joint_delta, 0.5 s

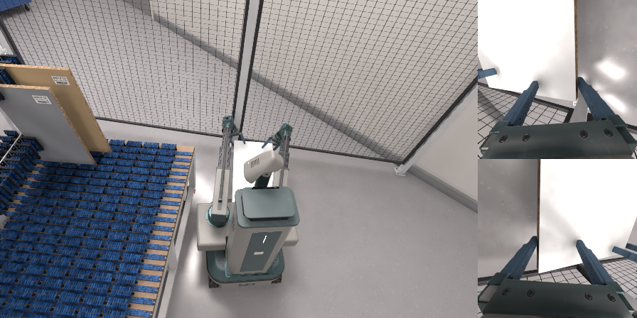R joints 16 115 130 23 -99 -9, 660 -250 278, -4 42 -91, 10 90 41, 80. L joints -8 153 153 25 -95 2, 714 -29 278, -15 -40 -91, 10 91 -41, 80. Torso joints 6. Camera -801 306 2076, 60 -14 -79, -10 -99 10

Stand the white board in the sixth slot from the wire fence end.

R517498498570496484499 L514495495569513477499
